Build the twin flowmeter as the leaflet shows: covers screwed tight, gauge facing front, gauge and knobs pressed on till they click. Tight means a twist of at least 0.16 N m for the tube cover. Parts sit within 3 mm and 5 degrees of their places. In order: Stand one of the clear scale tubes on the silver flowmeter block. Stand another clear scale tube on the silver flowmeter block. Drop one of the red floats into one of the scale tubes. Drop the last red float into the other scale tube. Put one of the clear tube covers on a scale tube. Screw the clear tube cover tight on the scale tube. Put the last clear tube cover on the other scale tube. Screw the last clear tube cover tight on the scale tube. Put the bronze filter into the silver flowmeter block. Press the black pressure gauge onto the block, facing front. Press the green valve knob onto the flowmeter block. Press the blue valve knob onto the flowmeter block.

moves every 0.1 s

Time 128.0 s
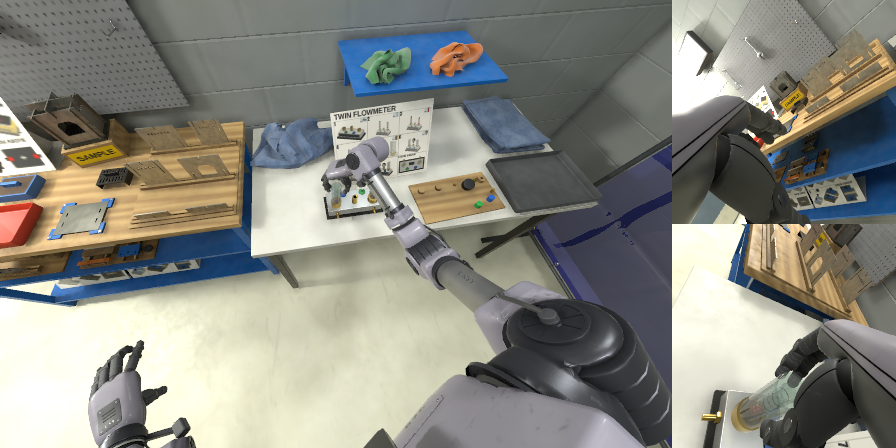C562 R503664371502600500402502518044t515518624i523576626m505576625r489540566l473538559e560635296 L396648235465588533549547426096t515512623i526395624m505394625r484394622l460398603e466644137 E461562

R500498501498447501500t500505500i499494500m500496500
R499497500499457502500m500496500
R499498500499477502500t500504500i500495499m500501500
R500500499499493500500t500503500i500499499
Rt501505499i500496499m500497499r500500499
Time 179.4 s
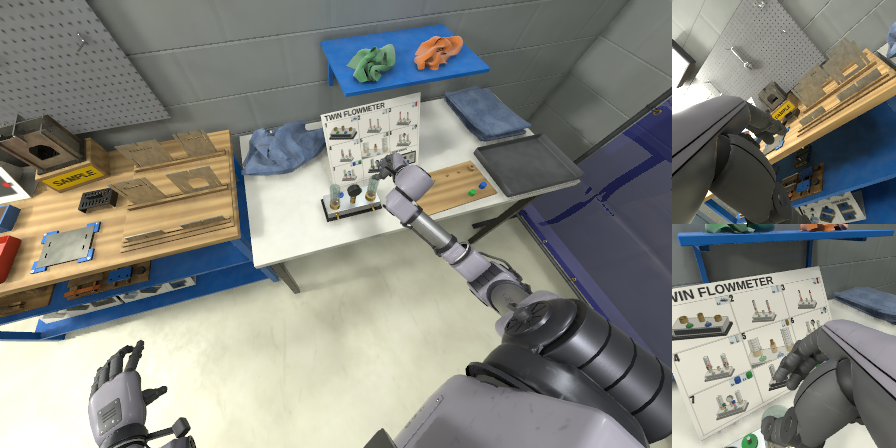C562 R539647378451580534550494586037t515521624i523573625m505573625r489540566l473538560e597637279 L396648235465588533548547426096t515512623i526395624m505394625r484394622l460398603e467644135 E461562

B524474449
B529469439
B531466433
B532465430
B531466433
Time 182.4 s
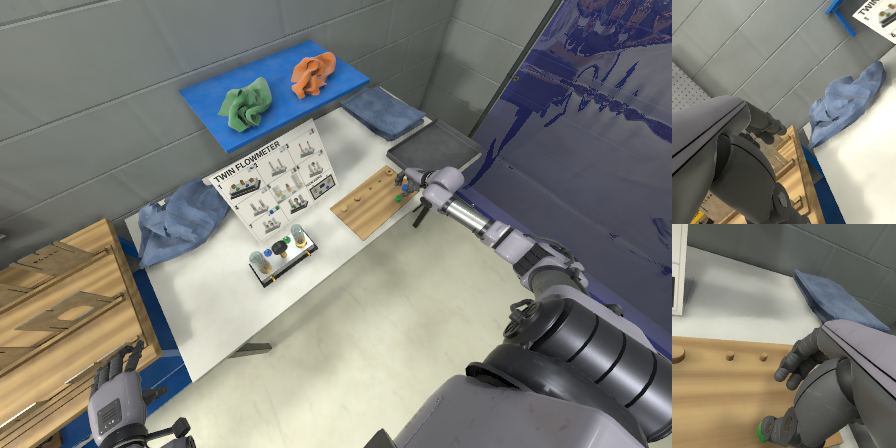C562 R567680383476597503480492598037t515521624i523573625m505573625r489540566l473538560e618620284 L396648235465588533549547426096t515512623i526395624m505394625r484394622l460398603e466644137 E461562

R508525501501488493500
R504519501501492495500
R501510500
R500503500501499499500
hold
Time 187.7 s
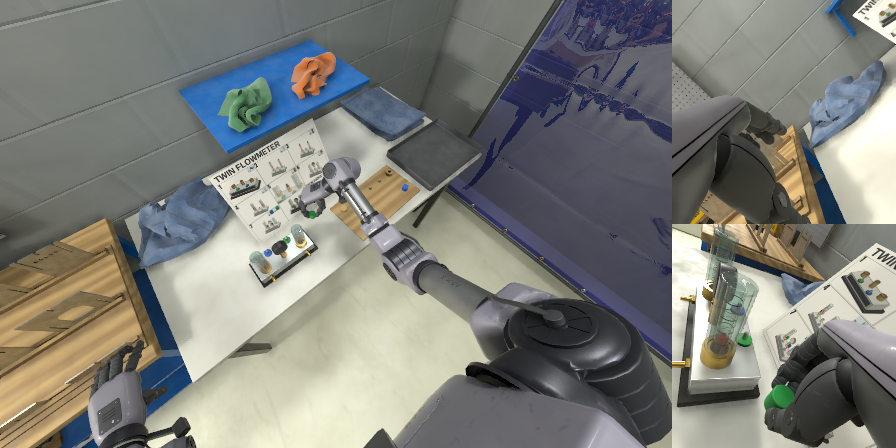C562 R478676351491598484401490492017t515529624i522561625m505560625r488543555l472540551e545634293 L396648235465588533549547426096t515512623i526395624m505394625r484394622l460398603e467644138 E461562

R466494470500483500500
R465493469499482500500
R465493471499482500500
R467496473500483500500
R471501476500485500500
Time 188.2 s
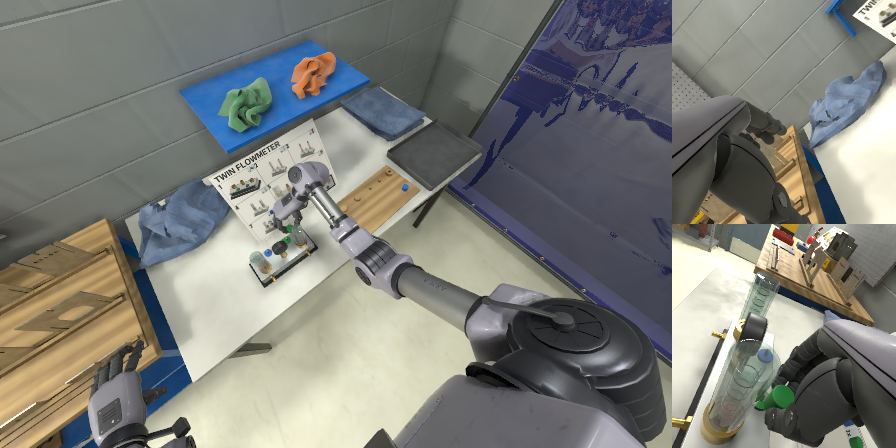C562 R460673335497598482409490460017t515529624i522561625m505560625r488543555l472540551e527629290 L396648235465588533549547426096t515512623i526395624m505394625r484394622l460398603e467644138 E461562

R481509484500489500500
R492514493500495500500
R498511498
hold
hold
hold
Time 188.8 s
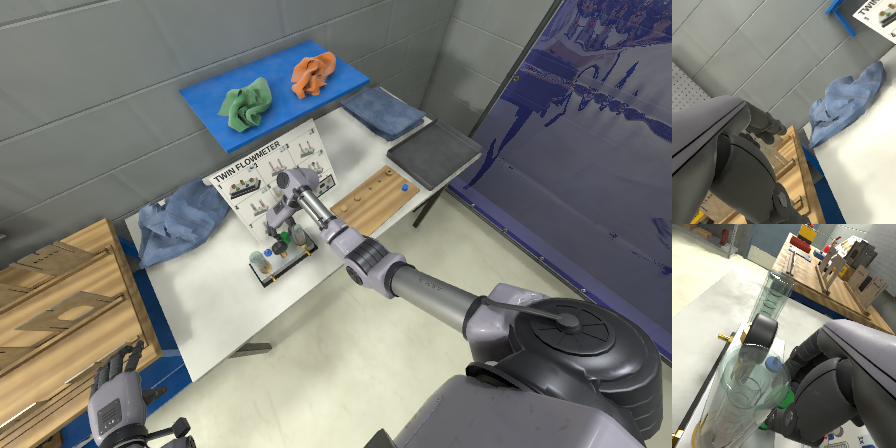C562 R456678332498598481412490454017t515529624i522561625m505560625r488543555l472540551e521626289 L396648235465588533549547426096t515512623i526395624m505394625r484394622l460398603e467644137 E461562

R501503501502499501500
R501505501503499502500
R500506500
R500507500
R500507501
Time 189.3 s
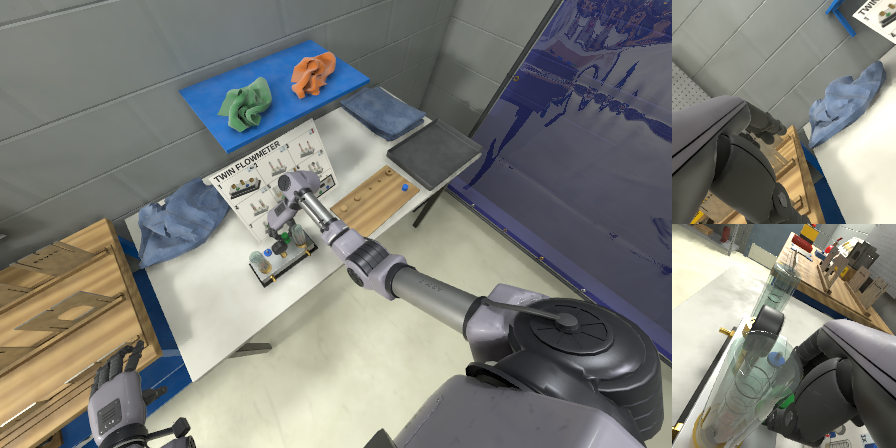C562 R456681332497599484412489453017t515529624i522561625m505560625r488543555l472540551e521627289 L396648235465588533549547426096t515512623i526395624m505394625r484394622l460398603e466644137 E461562

R500506501
hold
hold
hold
R500501501
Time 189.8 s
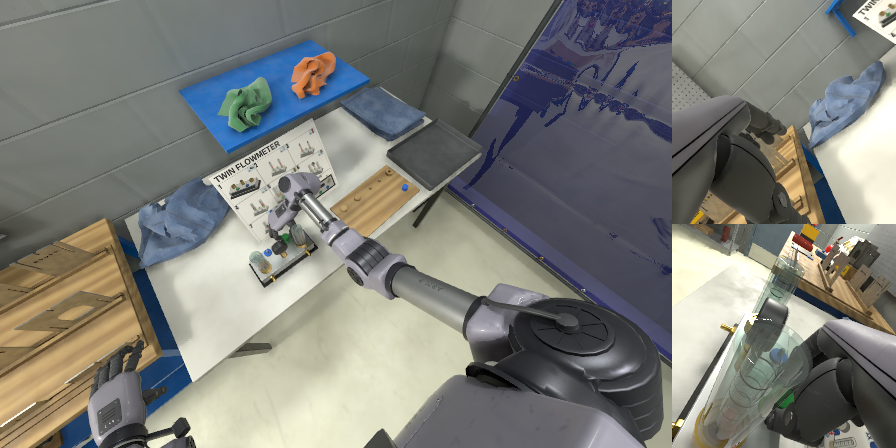C562 R456682332497599484412489453017t516529624i522561625m505560625r488543555l472540551e521626289 L396648235465588533549547426096t515512623i526395624m505394625r484394622l460398603e466644137 E461562

R500503501
R500504501
R500504501
R500503501
R500503501t500516495m500493497
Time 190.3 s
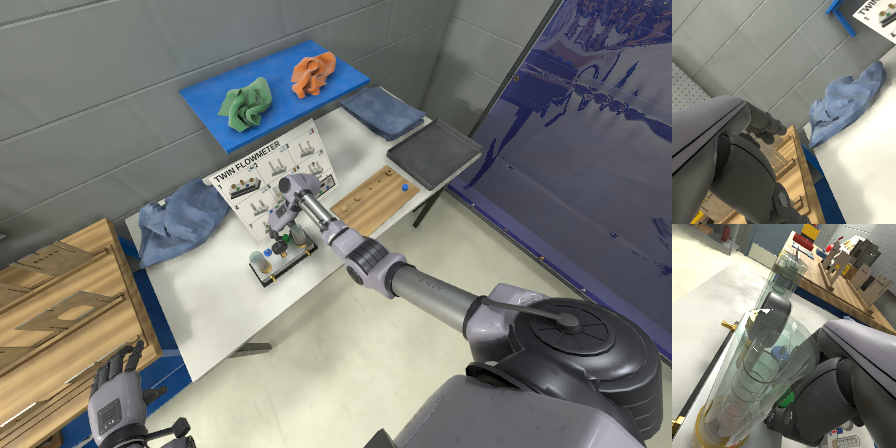C562 R456684332497599484413489453017t516529624i522561625m505560625r488543555l472540551e521626289 L396648235465588533549547426096t515512623i526395624m505394625r484394622l460398603e466644137 E461562

R500505501
R500506501
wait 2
R500504501t498513497i499492497m500495498
R500503501t498509498i500494498m500496499
R500502501t497506499i500495499m500498500
R500501501t497504499i500496499r500500501
R499501501t497503499m500499499r500500502l500499501
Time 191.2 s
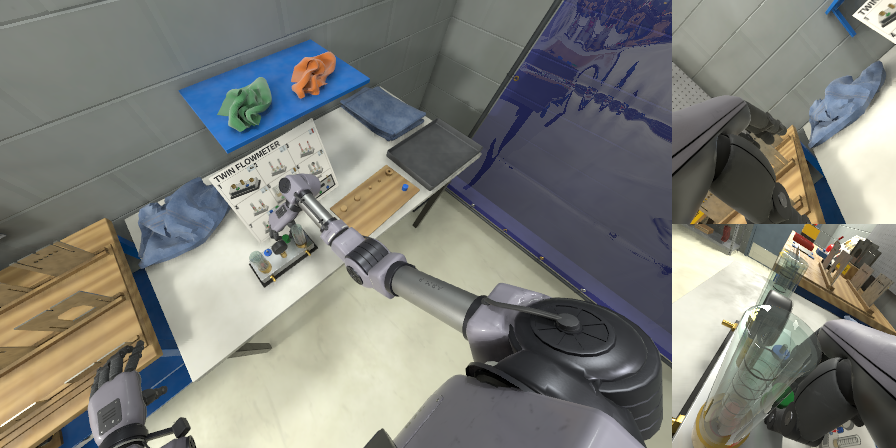C562 R456684333497599484413489453018t515529624i522563626m505561626r488543556l472540551e521626290 L396648235465588533549547426096t515512623i526395624m505394625r484394622l460398603e466644137 E461562

R499500501t498502499i500497499r500499503l500499502
R500499501t499502500m500499500r500499503l500499503
R500498501r500499503l500499503
Rt500502500m500499500r500499503l500499503
R499498501i500498500r500499503
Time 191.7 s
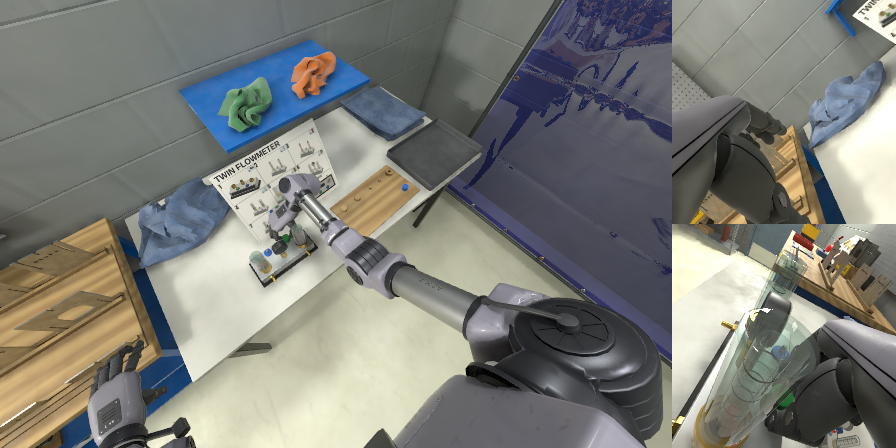C562 R456684332497599484412489453019t514528624i522563625m505561626r488541560l473538555e521626289 L396648235465588533549547426096t515512623i526395624m505394625r484394622l460398603e466644137 E461562

R499497501l500500502
Rr500500502
R500498500t500501499
Rl500499501
Rr500500501
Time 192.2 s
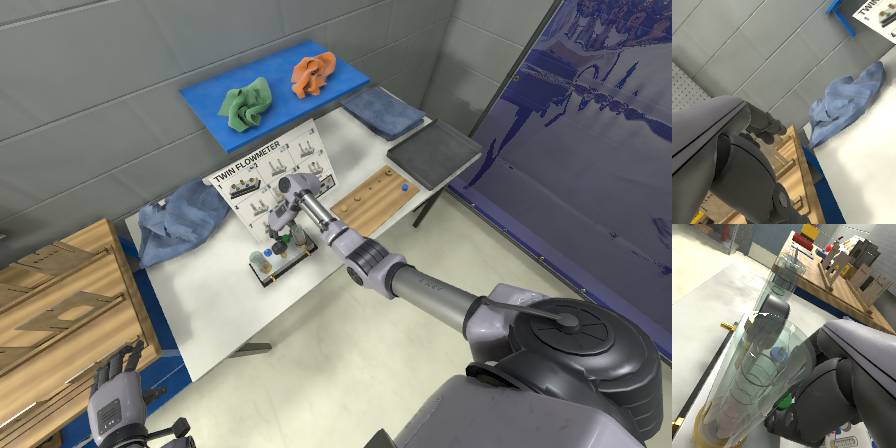C562 R456683332497599484412489453020t514527624i522563626m505561626r489541563l473538557e521626289 L396648235465588533549547426096t515512623i526395624m505394625r484394622l460398603e466644137 E461562

hold
Ri500498499m500500499
R500499501t500501500i500499500m500500499
R500499501500501500500t500499500i500501500m500501500r500500499
R500499501
R500499500500499500500t500499500i500501500m500501501
Rt500498500i500501500m500502500
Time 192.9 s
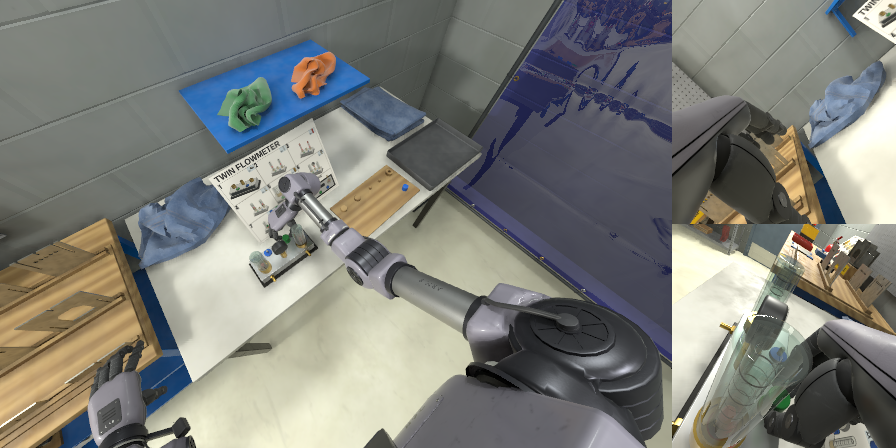C562 R456682333497599484413489453023t514526624i522564626m505562626r489541563l473538557e521626289 L396648235465588533549547426096t515512623i526395624m505394625r484394622l460398603e466644137 E461562

R500500500t500496500i500503500m500504500
Rt500494501i501507500m500508500r500500501
Ri501507499m500508500r500500502l500500501
Rt501498500r500499503l500500502
R500499500t501502500i500500499m500501500
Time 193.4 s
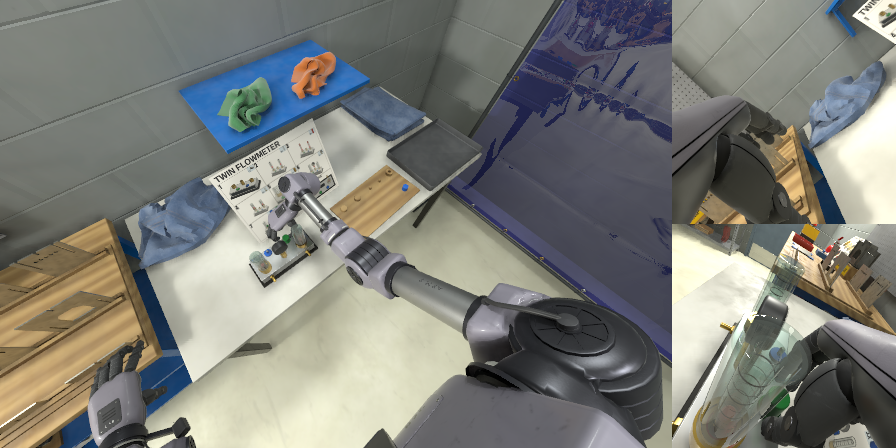C562 R456683333497599484413489453036t515520624i523572625m505571626r489540565l473537559e521626289 L396648235465588533549547426096t515512623i526395624m505394625r484394622l460398603e466644137 E461562

R500491500t501500500i500502500m500502500
R502483501500501500500i500501500
R508483508500505500500t500499500
R517487516500509499500
R527494524500513499500
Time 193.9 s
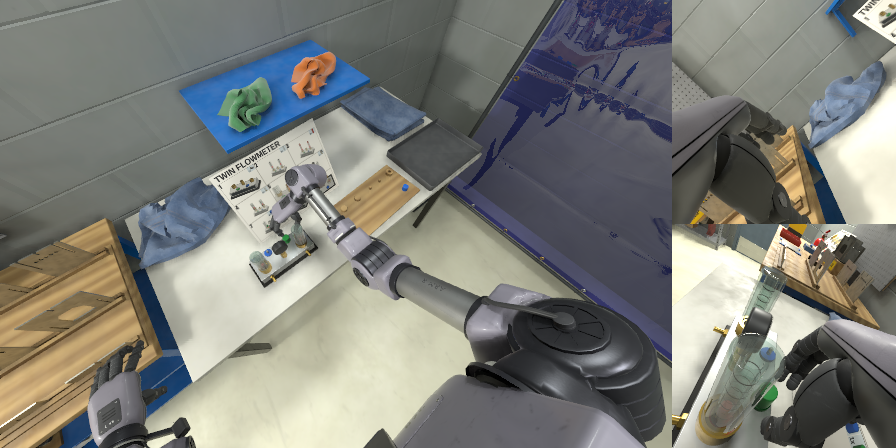C562 R461675337496599485408490461037t515520625i523573625m505573626r489540566l473538559e525629289 L396648235465588533549547426096t515512623i526395624m505394625r484394622l460398603e466644137 E461562

R534499530499516500500
R537501534499517500500
R537501535500518500500
R537501535500518500500
R538501535499517500500
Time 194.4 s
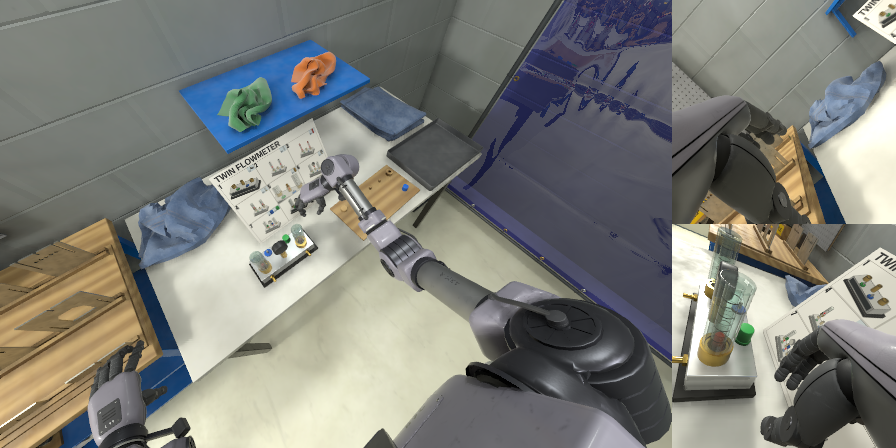C562 R481676356491599485401490494038t515520625i523573625m505573626r489540566l473538559e543633295 L396648235466588534549547426096t515512623i526395624m505394625r484394622l460398603e466644137 E461562

R540501534499517500500
R542500533500518500500
R542501529500518500500
R542502528500518500500
R543502526500517500500
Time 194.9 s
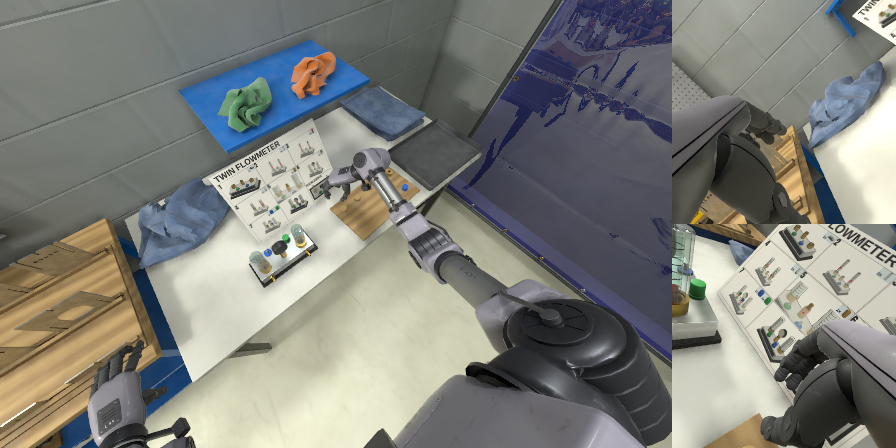C562 R504676373487598488404490527038t515520625i523573625m505573626r489540566l473538559e562632300 L396648235466588534549547426096t515512623i526395624m505394625r484394622l460398603e466644137 E461562

R546501526500517500500
R547500524500517500500
R547500522500518500500
R548500520500518500500
R548501519499517500500
